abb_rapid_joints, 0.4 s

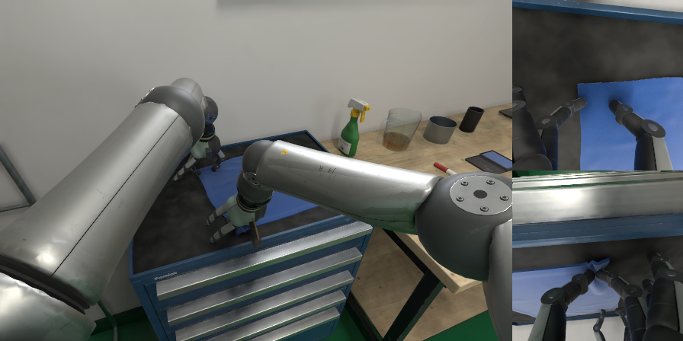R joints 97 -23 -111 57 -51 4 40, 564 286 980, 26 33 -91, -73 69 4, 0, tips 0 -13 145, 23 79 145, 0 4 147, -23 77 145. L joints 99 8 131 41 51 36 -17, 720 494 980, 13 17 -98, 72 -69 -2, 33, tips 0 26 145, 23 -102 130, 0 -25 147, -23 -101 130. Torso joints 790. Camera 134 39 1530, 72 34 -61, 43 -90 0
T_ROB_R: MoveAbsJ [96.9,-22.8,-111.2,57.3,-51.5,4.4,39.7], vmax, fine, tool0;
T_ROB_R: g_MoveTo 0.0;
T_ROB_R: Set_thumb [0.0,-13.0,144.8];
T_ROB_R: Set_index [23.0,78.9,144.7];
T_ROB_R: Set_middle [0.0,4.4,146.6];
T_ROB_R: Set_ring [-23.0,77.4,145.0];
T_ROB_L: MoveAbsJ [99.3,8.1,130.9,41.3,50.7,35.7,-17.2], vmax, fine, tool0;
T_ROB_L: g_MoveTo 33.5;
T_ROB_L: Set_thumb [0.0,26.2,144.8];
T_ROB_L: Set_index [23.0,-102.1,129.6];
T_ROB_L: Set_middle [0.0,-24.9,146.8];
T_ROB_L: Set_ring [-23.0,-101.4,130.2];
Set_torso [790.0];

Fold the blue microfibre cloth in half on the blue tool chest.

T_ROB_R: MoveAbsJ [96.5,-23.2,-111.6,56.6,-51.5,4.7,39.5], vmax, fine, tool0;
T_ROB_R: Set_thumb [0.0,4.2,137.0];
T_ROB_R: Set_index [23.0,78.1,144.8];
T_ROB_R: Set_middle [0.0,-20.0,132.3];
T_ROB_R: Set_ring [-23.0,77.5,144.9];
T_ROB_L: MoveAbsJ [98.6,8.9,131.7,39.6,50.4,36.6,-17.1], vmax, fine, tool0;
T_ROB_L: g_MoveTo 34.6;
T_ROB_L: Set_thumb [0.0,27.4,145.5];
T_ROB_L: Set_index [23.0,-102.3,129.5];
T_ROB_L: Set_middle [0.0,-25.1,146.9];
T_ROB_L: Set_ring [-23.0,-102.3,129.6];
